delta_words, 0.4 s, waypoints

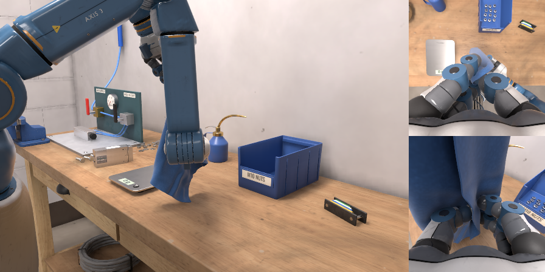R -43 230 840, -3 29 96, 100 0 3, 0, tips 0 -9 109, 15 9 112, -15 10 112. L -78 39 843, 40 87 30, 72 -9 -69, 0, tips 0 1 114, 22 -2 117, -22 0 115. Camera 385, 0 23 97, 100 0 0

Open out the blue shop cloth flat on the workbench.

R right 1 up 1 tipaway 0t500502500i500497499m500498500 L right 0 tipaway 0 open 1t500488490i493511493m507507496
